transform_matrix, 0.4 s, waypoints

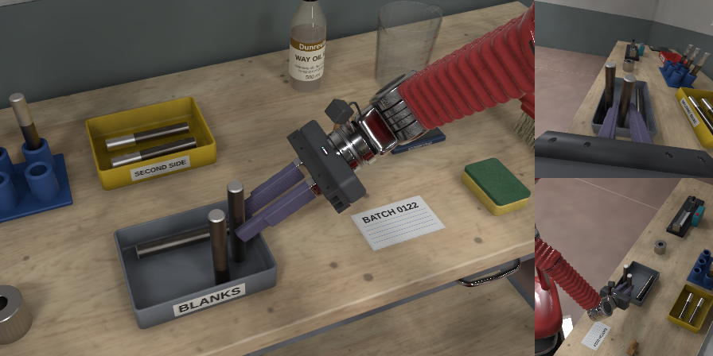R 144 524 78, -62 61 -49, 71 71 0, 22. Camera -324 279 672, 66 29 -69, 40 -92 0
matrix: -0.350 0.705 -0.617 0.144 0.345 0.709 0.615 0.524 0.871 0.002 -0.491 0.078; gripper: 0.022

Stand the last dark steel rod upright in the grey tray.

matrix: -0.352 0.705 -0.616 0.145 0.352 0.709 0.611 0.523 0.867 -0.002 -0.498 0.076; gripper: 0.033
